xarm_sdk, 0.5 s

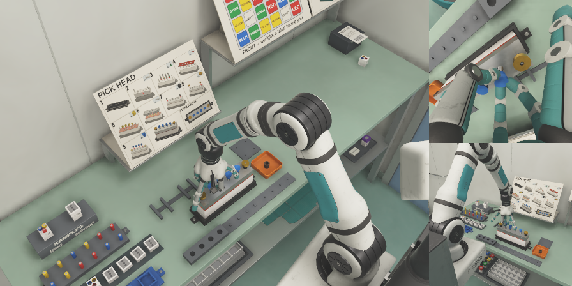R 554 -40 139, 0 0 -100, 99 -14 0, 12, tips 0 -13 145, 100 -32 140, 9 12 146, -8 11 146, -88 -29 145. Camera -5 597 1409, 41 -48 -78, -76 -65 0
arm.set_servo_cartesian([554.4, -40.2, 139.3, -179.7, -0.1, 82.1])
arm.set_gripper_position(66)
arm.move_thumb(0.0, -13.4, 145.4)
arm.move_index(99.7, -32.1, 140.2)
arm.move_middle(9.1, 11.9, 146.0)
arm.move_ring(-8.4, 11.3, 145.7)
arm.move_little(-88.5, -28.7, 144.7)

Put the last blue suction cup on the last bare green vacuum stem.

arm.set_servo_cartesian([554.8, -40.4, 136.4, -179.8, -0.2, 82.1])
arm.set_gripper_position(0)
arm.move_thumb(-1.0, 0.7, 137.1)
arm.move_index(99.2, -32.1, 140.9)
arm.move_middle(0.7, 0.9, 138.4)
arm.move_ring(0.4, -0.1, 137.4)
arm.move_little(-88.5, -28.7, 145.7)
